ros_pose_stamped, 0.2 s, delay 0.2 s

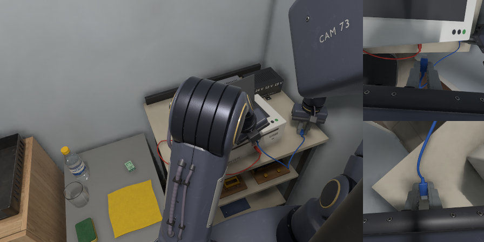R 437 -387 13, -4 3 -100, 50 87 1, 15. L 370 -132 157, 14 -42 -90, 6 -90 43, 12. Base. Camera -79 183 825, 67 -12 -74, -27 -96 -9
right_pose: {position: {x: 0.4367, y: -0.3872, z: 0.0131}, orientation: {x: -0.259, y: -0.965, z: -0.011, w: 0.025}}
right_gripper: {position: 0.0147}
left_pose: {position: {x: 0.3704, y: -0.1317, z: 0.1574}, orientation: {x: 0.973, y: 0.043, z: 0.060, w: 0.218}}
left_gripper: {position: 0.0117}
base: {forward: 0.0000, left: 0.0000, turn_left: 0.000}

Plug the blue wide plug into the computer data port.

right_pose: {position: {x: 0.4363, y: -0.3876, z: 0.0112}, orientation: {x: -0.260, y: -0.965, z: -0.009, w: 0.025}}
right_gripper: {position: 0.0058}
left_pose: {position: {x: 0.3651, y: -0.1762, z: 0.1492}, orientation: {x: 0.985, y: 0.056, z: 0.061, w: 0.149}}
left_gripper: {position: 0.0002}
